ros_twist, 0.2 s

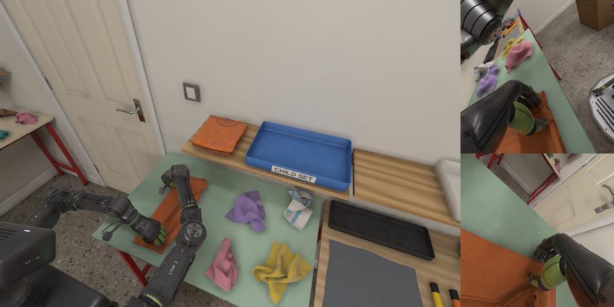R 629 74 32, 20 -4 -98, 22 98 0, 37, tips 15 21 124, 21 73 125, 4 72 125, -12 73 122, -28 75 109. L 344 -12 24, 1 0 -100, -10 99 0, 30, tips 15 -24 124, 21 -70 125, 5 -70 125, -13 -70 122, -28 -72 109. Base. Camera 54 -475 923, 69 28 -67, 38 -93 0

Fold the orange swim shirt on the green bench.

right_twist: {linear: {x: -0.003, y: 0.030, z: -0.001}, angular: {x: -0.01, y: 0.01, z: -0.04}}
right_gripper: {position: 0.037}
right_thumb: {thumb_x: 0.000, thumb_y: 0.000, thumb_z: 0.000}
right_index: {index_x: 0.000, index_y: 0.000, index_z: 0.000}
right_middle: {middle_x: 0.000, middle_y: 0.000, middle_z: 0.000}
right_ring: {ring_x: 0.000, ring_y: 0.000, ring_z: 0.000}
right_little: {little_x: 0.000, little_y: 0.000, little_z: 0.000}
left_twist: {linear: {x: -0.002, y: 0.029, z: -0.001}, angular: {x: 0.00, y: -0.01, z: 0.02}}
left_gripper: {position: 0.030}
left_thumb: {thumb_x: 0.000, thumb_y: 0.000, thumb_z: 0.000}
left_index: {index_x: 0.000, index_y: 0.000, index_z: 0.000}
left_middle: {middle_x: 0.000, middle_y: 0.000, middle_z: 0.000}
left_ring: {ring_x: 0.000, ring_y: 0.000, ring_z: 0.000}
left_little: {little_x: 0.000, little_y: 0.000, little_z: 0.000}
cmd_vel: {linear: {x: 0.000, y: 0.000}, angular: {z: 0.00}}
